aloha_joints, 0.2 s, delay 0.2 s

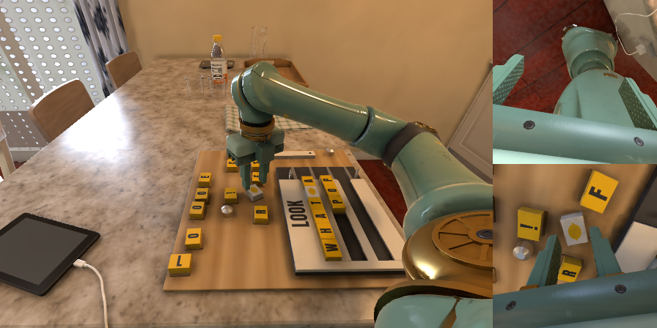R joints 66 68 -43 114 138 -138 -73, 436 -370 57, 0 1 -100, -25 -97 -1, 34. L joints 148 46 -86 114 -96 139 -156, 320 189 315, 0 0 -100, 0 -100 0, 110. Torso joints 276. Base. Head -45 36. Camera 154 -62 406, 57 -57 -59, -71 -71 0
[2.578, 0.796, -1.506, 1.984, -1.668, 2.429, -2.722, 1.00, 1.150, 1.192, -0.746, 1.990, 2.401, -2.413, -1.275, 0.31, 0.276, 0.000, 0.000, 0.000, -0.785, 0.628]

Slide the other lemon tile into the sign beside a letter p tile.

[2.578, 0.797, -1.505, 1.984, -1.668, 2.429, -2.722, 1.00, 1.069, 1.181, -0.715, 1.991, 2.312, -2.356, -1.327, 0.31, 0.276, 0.000, 0.000, 0.000, -0.785, 0.629]
